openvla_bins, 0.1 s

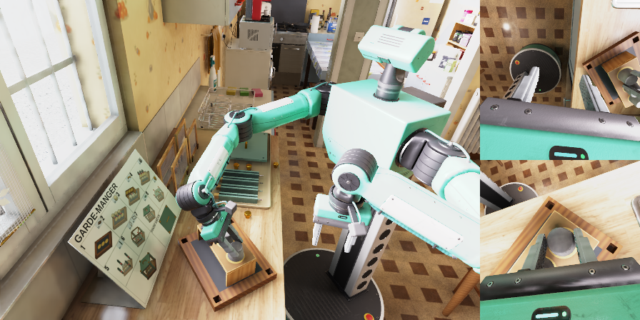R -11 255 872, 55 76 34, -24 54 -81, 42. L 214 193 693, -4 82 57, -97 -17 18, 63. Base. Camera 837, 4 -83 -56

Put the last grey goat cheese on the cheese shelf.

128 128 128 128 128 128 137 128 128 128 128 128 128 146 128 128 128
